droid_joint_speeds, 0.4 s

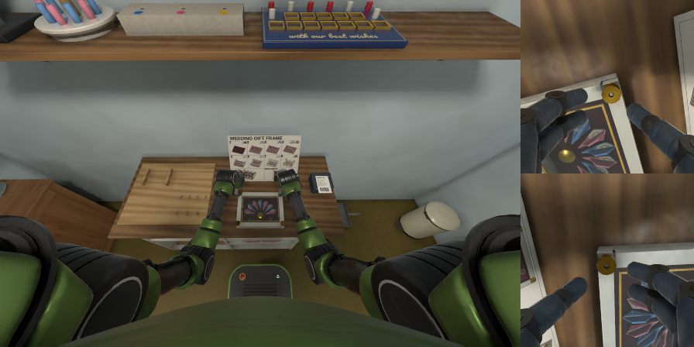R joints -14 6 85 -9 -54 -166, 565 -117 905, -4 -1 -100, -100 -5 4, 38, tips 0 -28 145, 12 27 147, -12 27 147. L joints -11 6 86 9 -54 166, 563 120 907, -4 1 -100, 93 -37 -4, 37, tips 0 28 146, 12 -27 147, -12 -26 146. Torso joints 794. Base. Head 0 57. Camera 124 1 1786, 53 0 -85, 0 -100 0

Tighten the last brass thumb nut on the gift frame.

[0.00, -0.01, 0.19, 0.02, -0.18, -0.03, 0.70, 0.000, 0.000, 0.000, 0.000, 0.000, 0.000, 0.000, 0.000, 0.000, 0.00, -0.01, 0.20, -0.02, -0.18, 0.04, 0.70, 0.000, 0.000, 0.000, 0.000, 0.000, 0.000, 0.000, 0.000, 0.000, 0.000, 0.000, 0.000, 0.000, 0.00, 0.00]
